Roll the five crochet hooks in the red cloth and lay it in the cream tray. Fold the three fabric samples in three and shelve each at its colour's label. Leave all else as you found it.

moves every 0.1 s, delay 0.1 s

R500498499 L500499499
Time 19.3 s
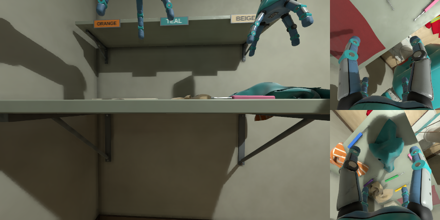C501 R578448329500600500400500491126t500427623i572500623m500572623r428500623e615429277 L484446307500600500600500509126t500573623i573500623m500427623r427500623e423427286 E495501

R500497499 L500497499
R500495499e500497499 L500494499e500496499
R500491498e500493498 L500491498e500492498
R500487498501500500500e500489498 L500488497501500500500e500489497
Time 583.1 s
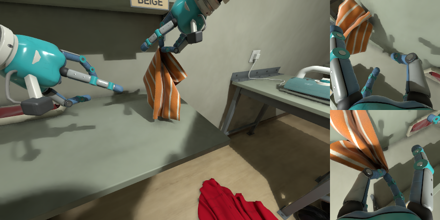C531 R497498341435562545449421535000t500493621i576500622m500504619r424500622e604466310 L452519313523565573481576438040t500527623i596500609m500474623r407500611e382508238 E482532

R502474484502497503500
R503475485502497503500
R503480488
R502485493500499502500
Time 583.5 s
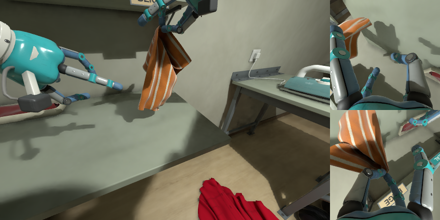C531 R498486334430557544452418530000t500493621i576500622m500504619r424500622e607460308 L452518313523564573481576438040t500527623i596500609m500474623r407500611e382507238 E482532

R501491496500499501500
hold
hold
hold
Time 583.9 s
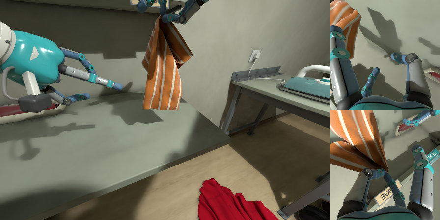C531 R498483333429556543452417530000t500493621i576500622m500504619r424500622e608458307 L452518313523565573481576438040t500527623i596500609m500474623r407500611e382507238 E482532

R500498500
R500495500 L500495499
R500490500e499499500 L500490499e503497499
R501485500e500496500 L500485499e504493497
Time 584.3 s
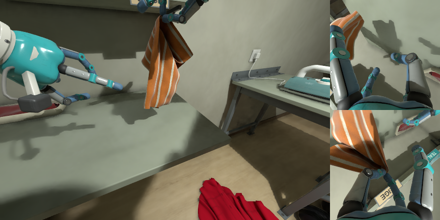C531 R498482333429556543452417530000t500493621i576500622m500504619r424500622e608458307 L452518313523565573481576438040t500527623i596500609m500474623r407500611e382507238 E482532

R501481499e500491500 L501482499e504488497
R500479499e499488500 L500479499e503484498
R500475499e499485500 L500475500e503482499
R500472499e499483500 L500472500e503480500
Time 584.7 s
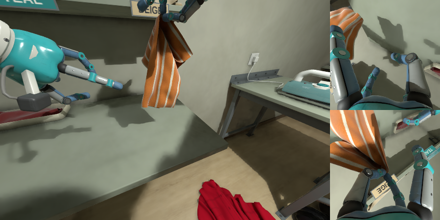C531 R498482333429556543452417530000t500493621i576500622m500504619r424500622e608461308 L452517313523564573481576439040t500527623i596500609m500474623r407500611e383509238 E482532

R501473499e499482500 L500473499e502480500
R500478499e499483500 L500478499e502482499
R500480499e499484500 L500480499e502483498
R500478500e500484500 L500479500e502481498
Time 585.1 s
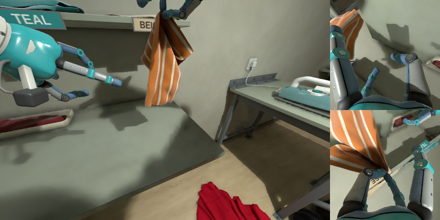C531 R498481333429556543452417530000t500493621i576500622m500504619r424500622e607463308 L452516313523565573481576438040t500527623i596500609m500474623r407500611e384510238 E482532

R500477499e500482500 L500477499e501480499
R500478499e500483500 L501478499e501482499
R500478499e500483500 L501478499e502482500
R501478499e500483500 L500478499e502482499
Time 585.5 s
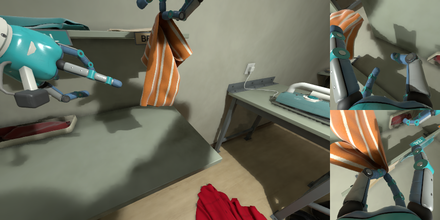C531 R498481333429556543452417530000t500493621i576500622m500504619r424500622e607465308 L452517313523564573481576438040t500527623i596500609m500474623r407500611e385511237 E482532

R501479499e500484500 L500479499e501482498
R500478499e499483500 L500478499e501481499
R500478499e499483500 L500478499e501481500
R500479499e499484500 L500479499e501482499
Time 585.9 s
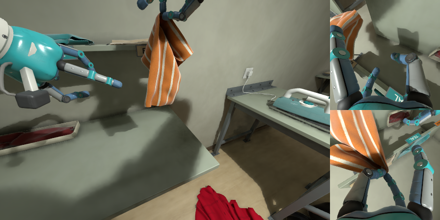C531 R498481333429556543452417530000t500493621i576500622m500504619r424500622e607466308 L452517313523565573481576438040t500527623i596500609m500474623r407500611e385512237 E482532

R500480499e500484500 L501480499e502483499
R500478499e500483500 L501479500e502482499
R501477499e500482500 L500477500e501481499
R501478499e500482500 L500477499e501480499
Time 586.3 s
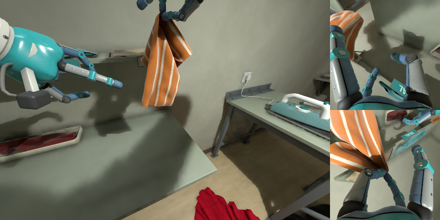C531 R498481333429556543452417530000t500493621i576500622m500504619r424500622e607468308 L452517313523565573481576438040t500527623i596500609m500474623r407500611e386513237 E482532

R500477499e499482500 L500477499e501481499
R500476499e499482500 L500476499e501481500
R500478499e499483500 L500479499e501482500
R500480499e499485500 L501480499e502483500
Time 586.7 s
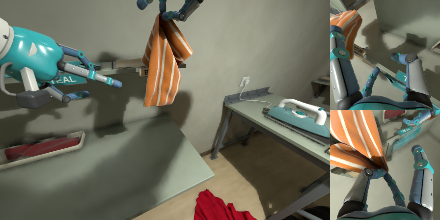C531 R498481333429556543452417530000t500493621i576500622m500504619r424500622e606469308 L452517313523565573481576438040t500527623i596500609m500474623r407500611e387513236 E482532

R500479499e499485500 L501479499e502483499
R501478499e499484500 L501478499e502482499
R501479499e499485500 L500479499e502482498
R500483499e499486500 L500483499e502484496
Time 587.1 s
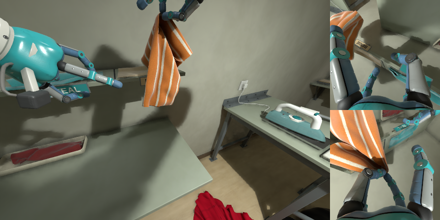C531 R498481333429556543452417530000t500493621i576500622m500504619r424500622e606471308 L452517313523565573481576438040t500527623i596500609m500474623r407500611e387514236 E482532

R500487499e499490500 L500487499e502488497
R500491499e499497500 L500492499e502495498
hold
hold
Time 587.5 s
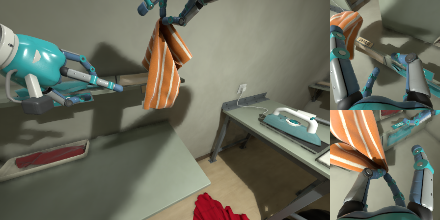C531 R498483333429556543452417530000t500493621i576500622m500504619r424500622e605474308 L452519313523565573481576438040t500527623i596500609m500474623r407500611e388516235 E482532

hold
hold
hold
hold
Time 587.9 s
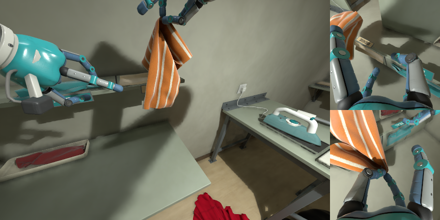C531 R498483333429556543452417530000t500493621i576500622m500504619r424500622e605474308 L452519313523565573481576438040t500527623i596500609m500474623r407500611e388516235 E482532

hold
hold
hold
hold
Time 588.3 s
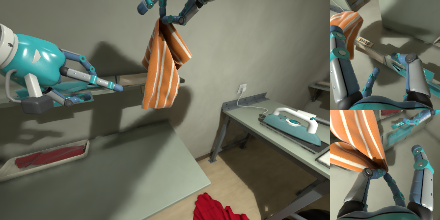C531 R498483333429556543452417530000t500493621i576500622m500504619r424500622e605474308 L452519313523565573481576438040t500527623i596500609m500474623r407500611e388516235 E482532

hold
hold
hold
hold
